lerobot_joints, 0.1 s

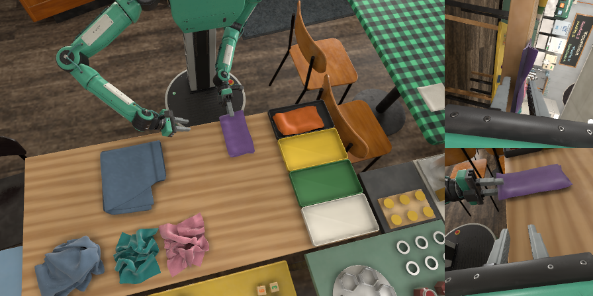R joints 55 61 -76 103 -55 49 -75, 529 -200 88, 1 82 -57, 100 -1 0, 30. L joints -22 -8 -29 108 -85 -26 -20, 479 29 4, 99 0 -14, 14 0 99, 28. Torso joints 655. Base. Camera 1188 -243 1293, -39 13 -91, 25 97 3
{"right_j1.pos": 54.8, "right_j2.pos": 61.4, "right_j3.pos": -75.8, "right_j4.pos": 102.5, "right_j5.pos": -55.5, "right_j6.pos": 48.7, "right_j7.pos": -75.4, "right_grip.pos": 27, "left_j1.pos": -22.4, "left_j2.pos": -7.7, "left_j3.pos": -28.5, "left_j4.pos": 108.3, "left_j5.pos": -85.3, "left_j6.pos": -25.5, "left_j7.pos": -20.1, "left_grip.pos": 25, "t1.pos": 654.7, "forward.pos": 0.0, "left.pos": 0.0, "turn_left.pos": 0.0}

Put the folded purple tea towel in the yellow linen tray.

{"right_j1.pos": 54.8, "right_j2.pos": 61.4, "right_j3.pos": -75.8, "right_j4.pos": 102.5, "right_j5.pos": -55.5, "right_j6.pos": 48.7, "right_j7.pos": -75.4, "right_grip.pos": 27, "left_j1.pos": -22.4, "left_j2.pos": -7.7, "left_j3.pos": -28.5, "left_j4.pos": 108.4, "left_j5.pos": -85.1, "left_j6.pos": -25.6, "left_j7.pos": -20.4, "left_grip.pos": 22, "t1.pos": 654.7, "forward.pos": 0.1, "left.pos": 0.0, "turn_left.pos": 0.0}
